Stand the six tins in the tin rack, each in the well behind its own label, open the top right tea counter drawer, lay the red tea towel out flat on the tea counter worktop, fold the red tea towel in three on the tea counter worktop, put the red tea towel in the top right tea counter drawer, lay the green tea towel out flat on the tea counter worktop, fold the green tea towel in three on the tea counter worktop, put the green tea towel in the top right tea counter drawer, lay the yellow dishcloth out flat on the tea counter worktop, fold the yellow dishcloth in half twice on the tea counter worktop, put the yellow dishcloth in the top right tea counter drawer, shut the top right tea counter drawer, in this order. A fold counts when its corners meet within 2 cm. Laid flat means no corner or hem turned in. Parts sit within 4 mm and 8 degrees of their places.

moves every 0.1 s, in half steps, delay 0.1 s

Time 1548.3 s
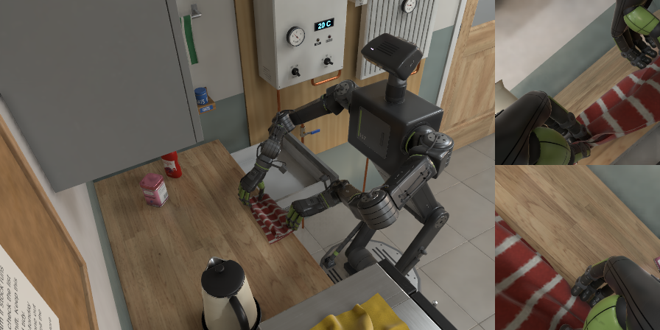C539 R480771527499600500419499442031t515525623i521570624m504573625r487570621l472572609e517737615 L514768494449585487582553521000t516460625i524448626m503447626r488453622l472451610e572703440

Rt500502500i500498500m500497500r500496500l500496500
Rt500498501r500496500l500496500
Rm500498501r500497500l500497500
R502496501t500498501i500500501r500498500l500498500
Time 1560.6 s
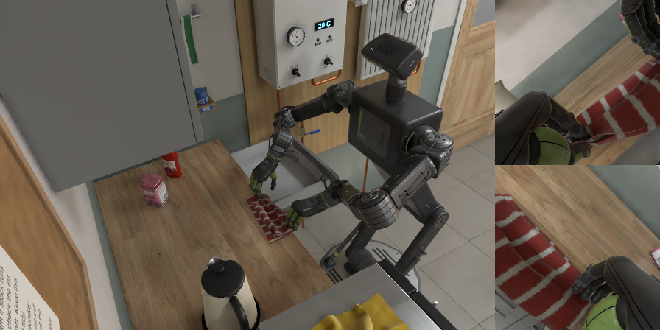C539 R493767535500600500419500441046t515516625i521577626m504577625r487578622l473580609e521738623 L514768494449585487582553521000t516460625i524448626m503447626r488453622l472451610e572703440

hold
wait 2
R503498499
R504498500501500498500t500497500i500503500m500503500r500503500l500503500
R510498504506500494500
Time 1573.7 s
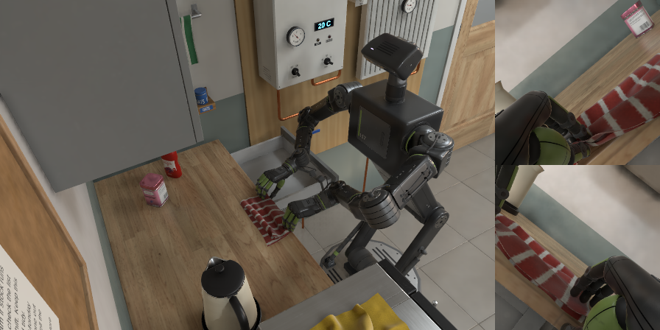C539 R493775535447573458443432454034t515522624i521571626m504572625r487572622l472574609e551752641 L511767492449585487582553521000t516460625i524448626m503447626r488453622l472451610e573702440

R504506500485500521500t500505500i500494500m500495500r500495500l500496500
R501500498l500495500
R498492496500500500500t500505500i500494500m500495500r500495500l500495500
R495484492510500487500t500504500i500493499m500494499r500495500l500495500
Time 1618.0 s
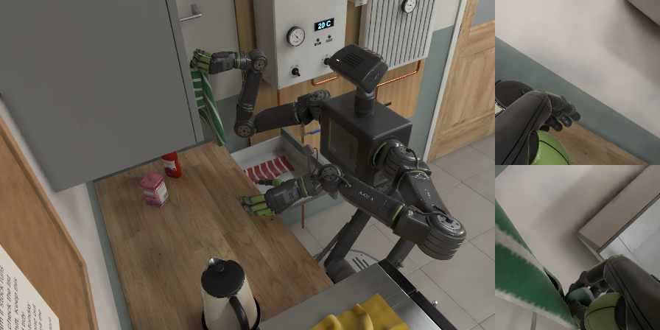C539 R438642581412479542457500410000t518550620i525558626m504551623r487551622l473553609e476719588 L486688453424534556560500580073t515497624i521409625m504409625r487409622l473407608e596686401

hold
hold
hold
R501500498498498499500
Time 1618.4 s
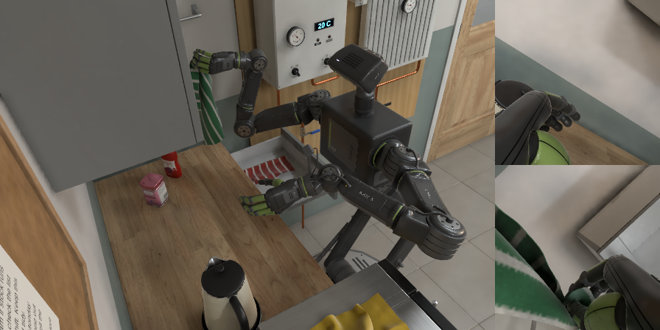C539 R438642581412479542457500410000t518550620i525558626m504551623r487551622l473553609e476719588 L486688453424534556560500580073t515497624i521409625m504409625r487409622l473407608e596686401

R496502488497494498500e501504506
R489506476495488497500e504508512
R483512463492482495500e506512518
R480516450486476492500e506510520
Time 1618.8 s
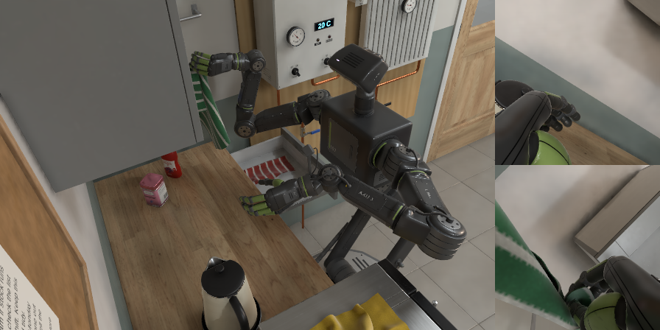C539 R435644575408483535464497407000t518550620i525558626m504551623r487551622l473553609e477720590 L486688453424534556560500580073t515497624i521409625m504409625r487409622l473407608e596686401

R480516441480474487500e504506517
R483514437472474480500e500496507
R488514436468476473500i494480492e496488495
R494512442462482467500e492478486
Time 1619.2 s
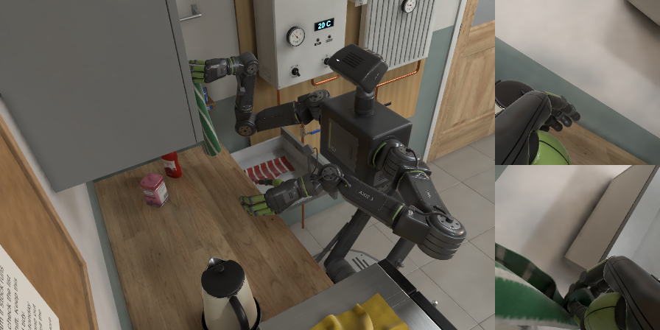C539 R431648561402503519480483403000t517550620i523558626m504551623r487551622l473553609e477719591 L486688453424534556560500580073t515497624i521409625m504409625r487409622l473407608e596686401

R497508448455486458500m500496498e489472476
R500506455451490450500t503520489i500479491e487466468
R503504462445494444500i501478491e488462459
R502504466441496440500r500499500e490464459
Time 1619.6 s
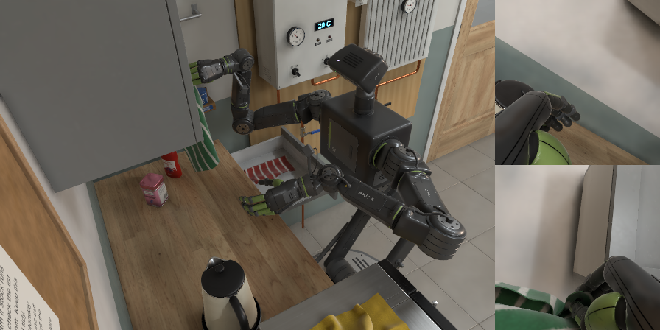C539 R430652550409542505476456414000t516550620i518559626m503551622r487551622l473553609e474712585 L486688453424534556560500580073t515497624i521409625m504409625r487409622l473407608e596686401

R503502469439498436500t503521488m501496498l499499500e493464455
R504500472436500432500m501496499e495468459
R506500471435502431500t501521488e498476458
R506498471435502434500l500499500e499480460
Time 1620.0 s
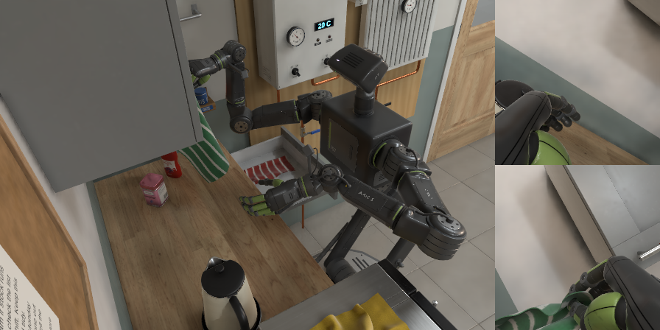C539 R432654542439576476448439439000t518551620i525558626m504549622r487550622l472552609e473705576 L486688453424534556560500580073t515497624i521409625m504409625r487409622l473407608e596686401

R506500468439502436500r500499500e501488465
R507498467441502440500e502494471
R509496463447502446500e503504476
R509498459452502451500e504510479
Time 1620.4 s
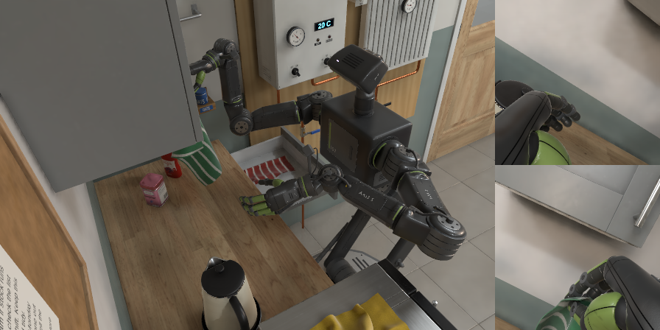C539 R434654533474577442422448466000t518551620i525558626m504549623r487549622l472551609e473704569 L486687453424534556560500580073t515497624i521409625m504409625r487409622l473407608e596686401

R510498454460500458500e503512483
R510494450467498465500e503512492
R514492447473498471500e501508498
R516490448478500479500e500504504
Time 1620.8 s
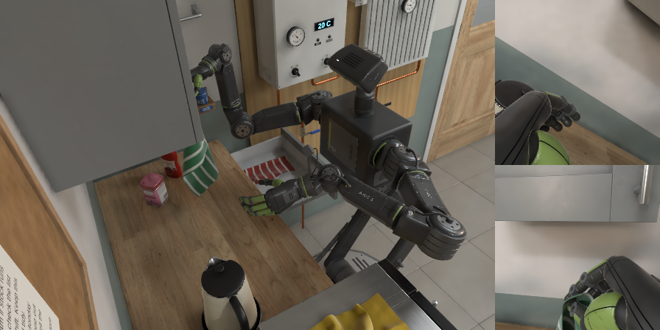C539 R437653521494564423410464477000t518551620i525558626m504549623r487549622l472551609e474706567 L486688452424534556560500580073t515497624i521409625m504409625r487409622l473407608e596686401

R512490454483500485500e500504504
R510490461489498488500e500500500
R509492470493498493500e500498500
R506494483495500497500e500500500
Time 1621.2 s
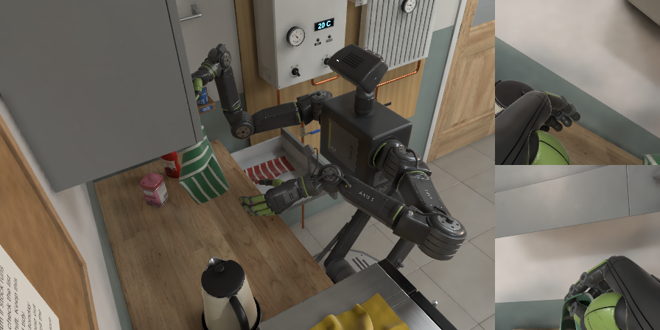C539 R439651512500557418407471479000t518551620i525558626m504549623r487549622l472551609e474706568 L486688452424534556560500580073t515497624i521409625m504409625r487409622l473407608e596686401

R505496496e500500500
Re500502500
R503498502
hold
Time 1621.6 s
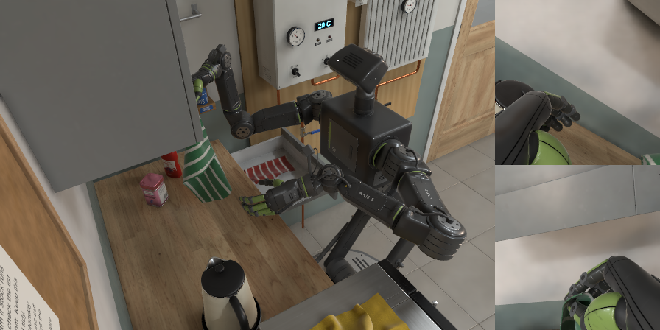C539 R439651511501556417407471480000t518551620i525558626m504549623r487549622l472551609e474706568 L486688452424534556560500580073t515497624i521409625m504409625r487409622l473407608e596686401

hold
hold
hold
hold
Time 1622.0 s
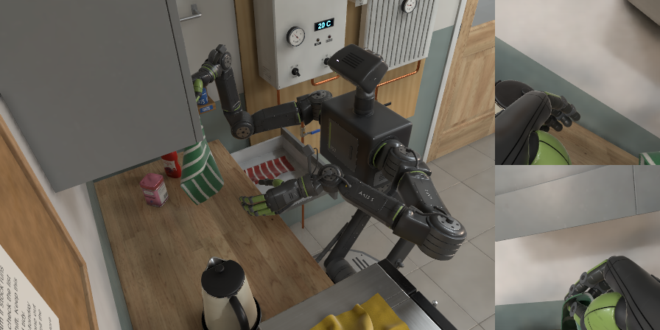C539 R439651511501556417407471480000t518551620i525558626m504549623r487549622l472551609e474706568 L486688452424534556560500580073t515497624i521409625m504409625r487409622l473407608e596686401

hold
hold
hold
hold
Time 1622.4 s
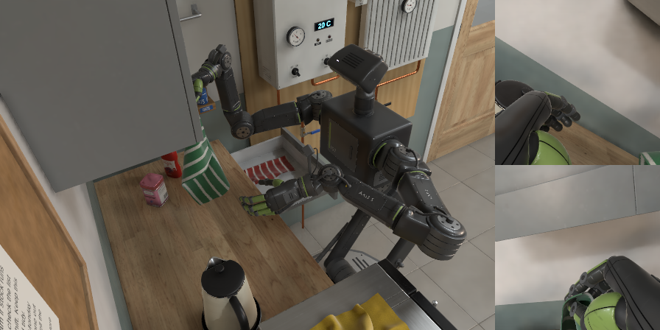C539 R439651511501556417407471480000t518551620i525558626m504549623r487549622l472551609e474706568 L486688452424534556560500580073t515497624i521409625m504409625r487409622l473407608e596686401

hold
hold
hold
hold
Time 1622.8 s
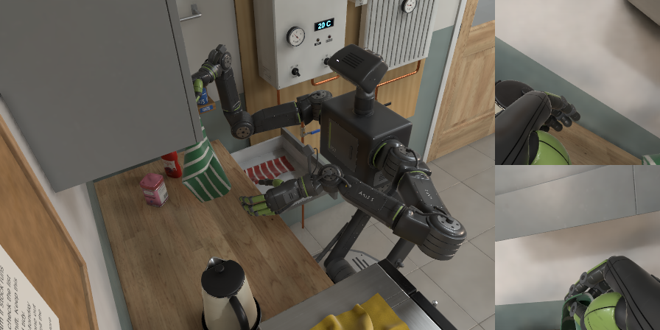C539 R439651511501556417407471480000t518551620i525558626m504549623r487549622l472551609e474706568 L486688452424534556560500580073t515497624i521409625m504409625r487409622l473407608e596686401

hold
hold
hold
hold
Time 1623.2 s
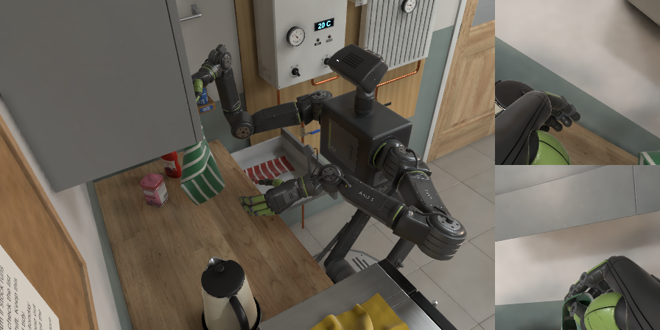C539 R439651511501556417407471480000t518551620i525558626m504549623r487549622l472551609e474706568 L486688452424534556560500580073t515497624i521409625m504409625r487409622l473407608e596686401

hold
hold
hold
hold
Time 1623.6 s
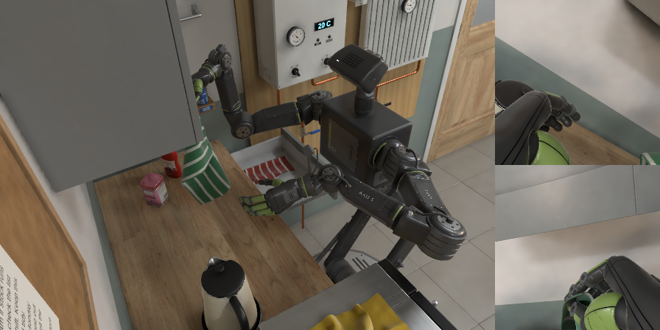C539 R439651511501556417407471480000t518551620i525558626m504549623r487549622l472551609e474706568 L486688452424534556560500580073t515497624i521409625m504409625r487409622l473407608e596686401

hold
hold
hold
hold
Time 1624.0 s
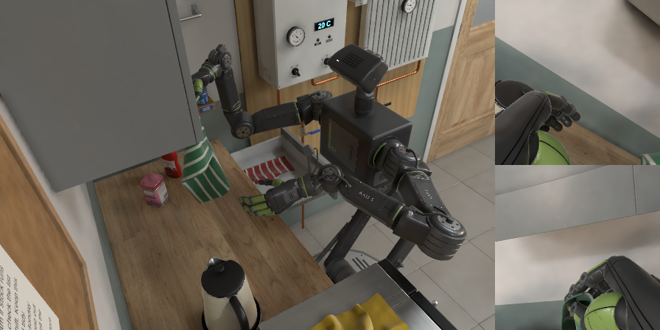C539 R439651511501556417407471480000t518551620i525558626m504549623r487549622l472551609e474706568 L486688452424534556560500580073t515497624i521409625m504409625r487409622l473407608e596686401

hold
hold
hold
hold
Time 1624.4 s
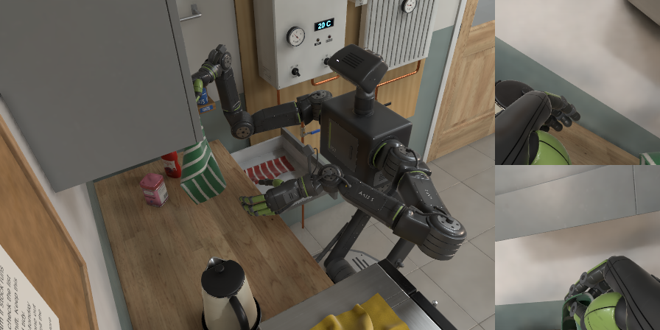C539 R439651511501556417407471480000t518551620i525558626m504549623r487549622l472551609e474706568 L486688452424534556560500580073t515497624i521409625m504409625r487409622l473407608e596686401

hold
hold
hold
hold
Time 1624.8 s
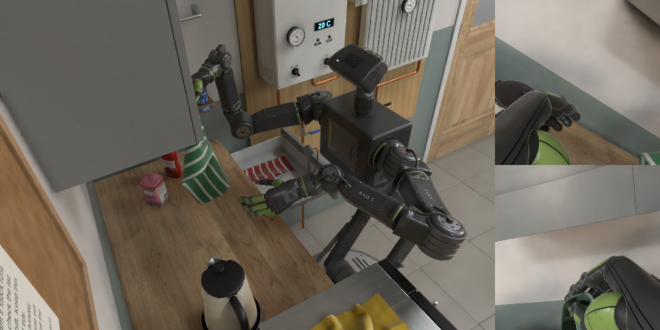C539 R439651511501556417407471480000t518551620i525558626m504549623r487549622l472551609e474706568 L486688452424534556560500580073t515497624i521409625m504409625r487409622l473407608e596686401

hold
hold
hold
hold
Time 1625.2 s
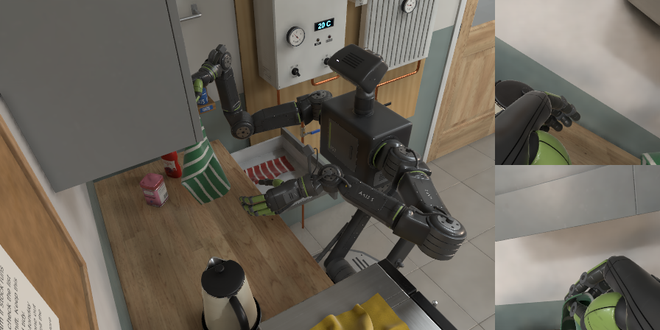C539 R439651511501556417407471480000t518551620i525558626m504549623r487549622l472551609e474706568 L486688452424534556560500580073t515497624i521409625m504409625r487409622l473407608e596686401

hold
hold
hold
hold
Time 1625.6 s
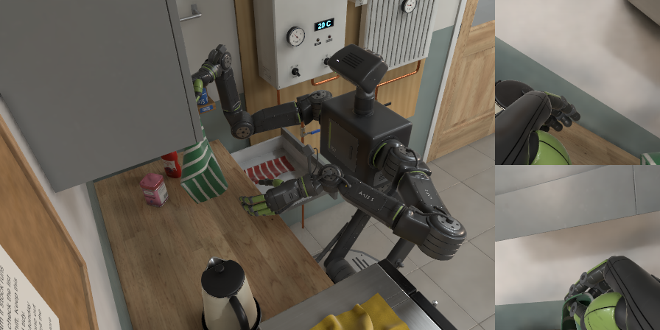C539 R439651511501556417407471480000t518551620i525558626m504549623r487549622l472551609e474706568 L486688452424534556560500580073t515497624i521409625m504409625r487409622l473407608e596686401

hold
hold
hold
hold
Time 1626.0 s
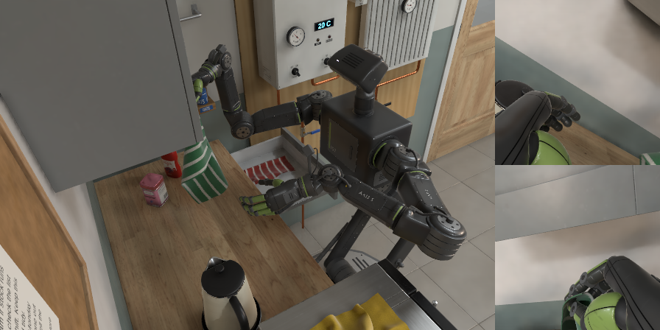C539 R439651511501556417407471480000t518551620i525558626m504549623r487549622l472551609e474706568 L486688452424534556560500580073t515497624i521409625m504409625r487409622l473407608e596686401

hold
hold
hold
hold
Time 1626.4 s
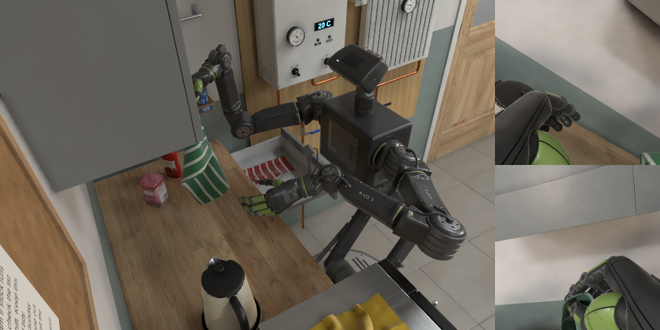C539 R439651511501556417407471480000t518551620i525558626m504549623r487549622l472551609e474706568 L486688452424534556560500580073t515497624i521409625m504409625r487409622l473407608e596686401

hold
hold
hold
hold
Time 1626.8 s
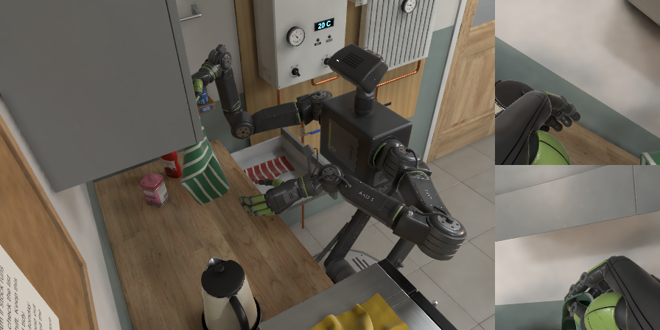C539 R439651511501556417407471480000t518551620i525558626m504549623r487549622l472551609e474706568 L486688452424534556560500580073t515497624i521409625m504409625r487409622l473407608e596686401

hold
hold
hold
hold
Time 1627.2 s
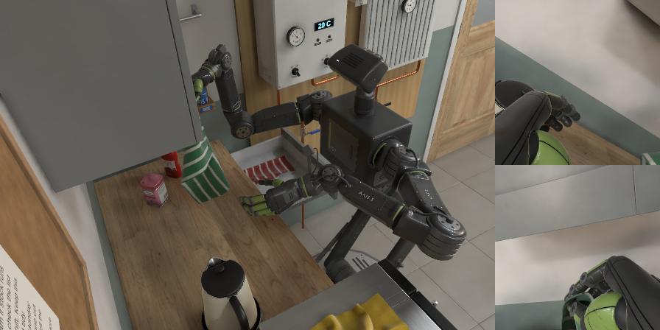C539 R439651511501556417407471480000t518551620i525558626m504549623r487549622l472551609e474706568 L486688452424534556560500580073t515497624i521409625m504409625r487409622l473407608e596686401

hold
hold
hold
hold
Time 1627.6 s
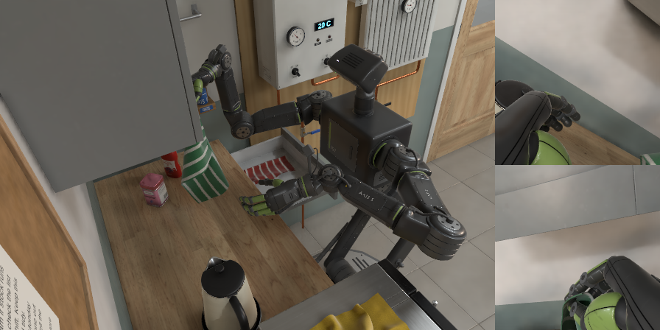C539 R439651511501556417407471480000t518551620i525558626m504549623r487549622l472551609e474706568 L486688452424534556560500580073t515497624i521409625m504409625r487409622l473407608e596686401

hold
hold
hold
hold
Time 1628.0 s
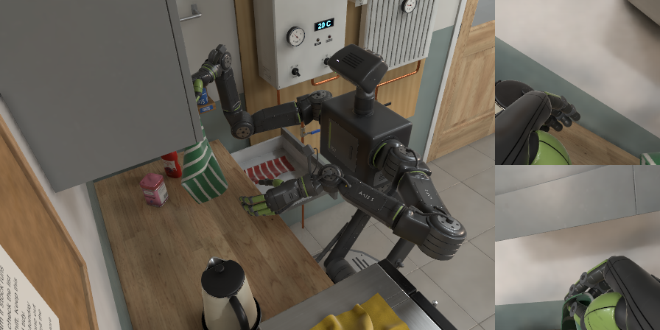C539 R439651511501556417407471480000t518551620i525558626m504549623r487549622l472551609e474706568 L486688452424534556560500580073t515497624i521409625m504409625r487409622l473407608e596686401

hold
hold
hold
hold
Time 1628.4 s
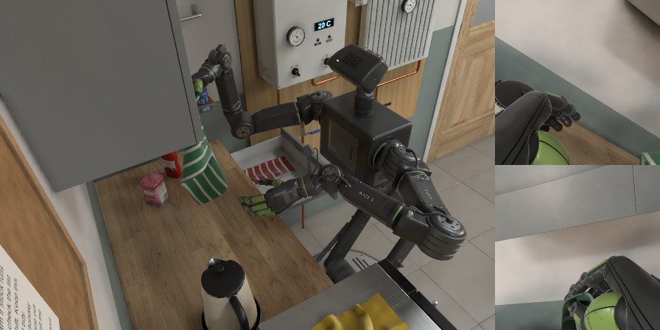C539 R439651511501556417407471480000t518551620i525558626m504549623r487549622l472551609e474706568 L486688452424534556560500580073t515497624i521409625m504409625r487409622l473407608e596686401

hold
hold
hold
hold
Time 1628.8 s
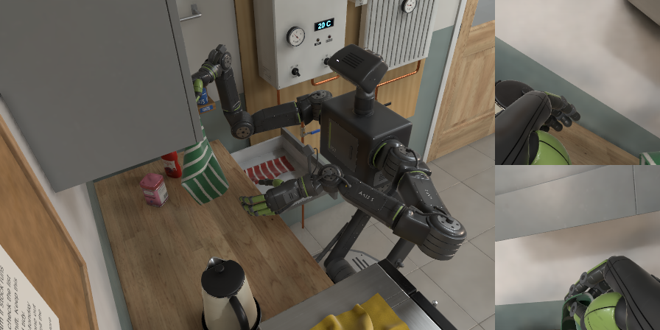C539 R439651511501556417407471480000t518551620i525558626m504549623r487549622l472551609e474706568 L486688452424534556560500580073t515497624i521409625m504409625r487409622l473407608e596686401

hold
hold
hold
hold
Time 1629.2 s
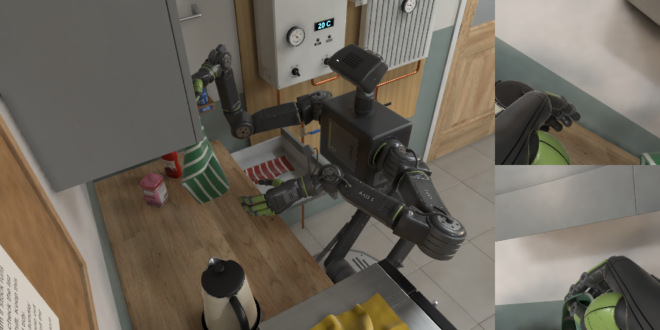C539 R439651511501556417407471480000t518551620i525558626m504549623r487549622l472551609e474706568 L486688452424534556560500580073t515497624i521409625m504409625r487409622l473407608e596686401

hold
hold
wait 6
L500502523500496500500t500499500i500501500r500502500l500502501
L496504545501492503500t501493500i500504500m500502500r500504500l500503501
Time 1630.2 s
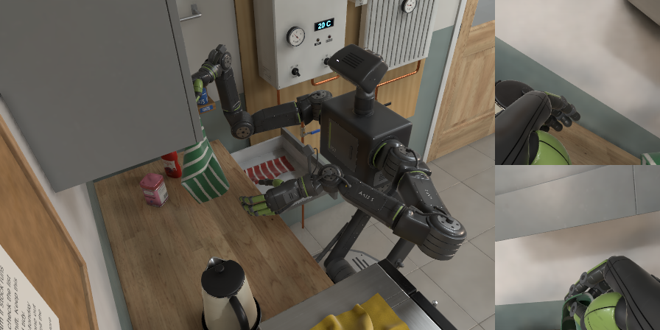C539 R439651511501556417407471480000t518551620i525558626m504549623r487549622l472551609e474706568 L486688453424534556559500581073t515497624i521409625m504409625r487409622l473407608e595686401

L494504555501490503500t500496500m500504500
L494506555502490501500t500493500i500505500m500503500r500503500l500503501
L496504556501490503500t500499500i500502500m500504500r500502500
L497504554501490503500t500493500i500504500m500502500r500503500l500504500
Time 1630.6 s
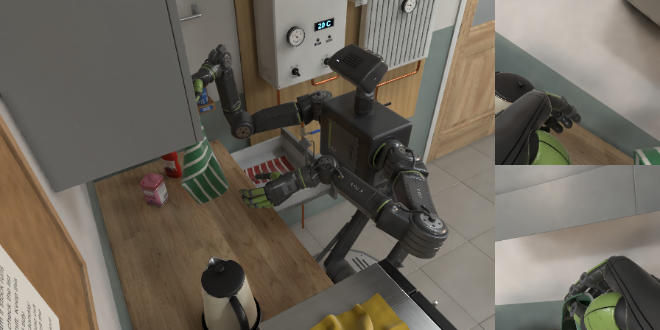C539 R439651511501556417407471480000t518551620i525558626m504549623r487549622l472551609e474706568 L484689463420532550553500585062t515491624i521414625m504413625r487413622l473411609e581685403

L497504554501490503500t500499500i500502500m500504500e419508525
L495506553501490503500t500493500i500505500m500502500r500504500l500503499e415518530
L495506553501490503500t500500499i500502500m500504500e415524534
L495506553501490503500t500494499i500504500m500502500r500504500l500502500e417526538
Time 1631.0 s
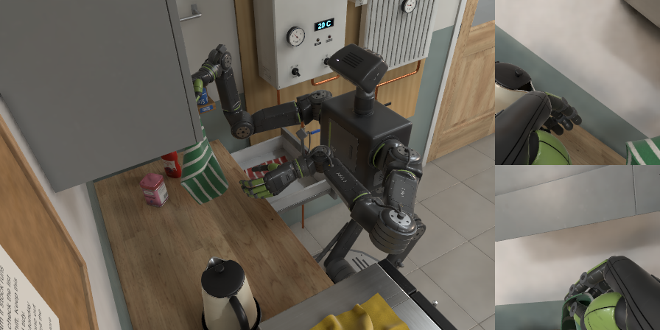C539 R439651511500556417407471480000t518551620i525558626m504549623r487549622l472551609e474706568 L483691474416531544547501588053t515486625i521418625m504416625r487417622l473416609e564687410

L495504553501490503500t500501500i500502500m500504500e418524548
L495504553502490501500t500494500i500504500m500501500r500503500l500503500e422528550
L498506553503490502500t500500501i500502500m500504500e425532559
L498504548502490504500t500492500i500504500m500502500e435532556
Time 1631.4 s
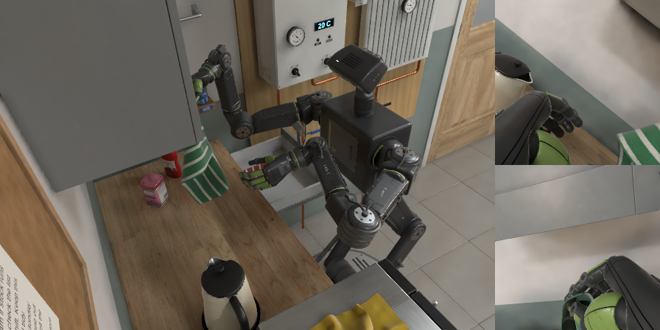C539 R439651511501556417407471480000t518551620i525558626m504549623r487549622l472551609e474706568 L481692485412529538540500592047t515483624i521422625m504420625r487421622l473419609e547693421

L500504531t500502500i501500500m500502500e461522539
R503496499500500500500 L500498512i500499500
hold
hold
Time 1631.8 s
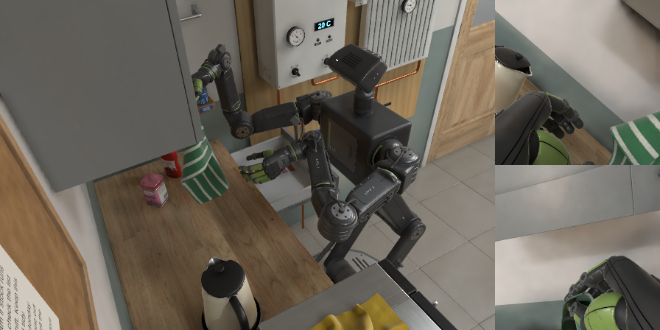C539 R439652511501556417406471480000t518551620i525558626m504549623r487549622l472551609e474706568 L480693491411528535537500593046t515483624i521423625m504422625r487421622l473420609e541696426

hold
hold
hold
hold
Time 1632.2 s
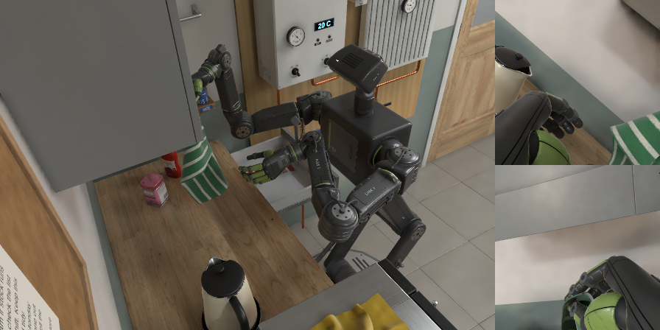C539 R439651511501556417406471480000t518551620i525558626m504549623r487549622l472551609e474706568 L480693491411528535537500593047t515484624i521422625m504422625r487421622l473420609e541696426

hold
hold
hold
hold
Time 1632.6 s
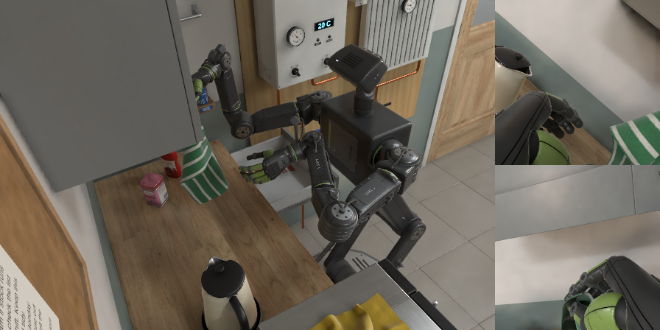C539 R439651511501556417406471480000t518551620i525558626m504549623r487549622l472551609e474706568 L480693491411528535537500593047t515484624i521422625m504422625r487421622l473420609e541696426

hold
hold
hold
hold
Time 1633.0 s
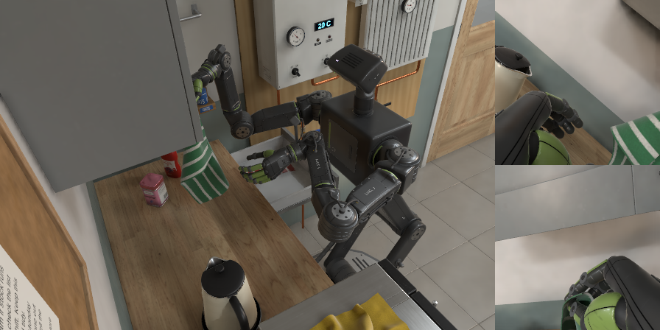C539 R439651511501556417406471480000t518551620i525558626m504549623r487549622l472551609e474706568 L480693491411528535537500593047t515484624i521422625m504422625r487421622l473420609e541696426

hold
hold
R501500498503508499500
R499502497503516499500
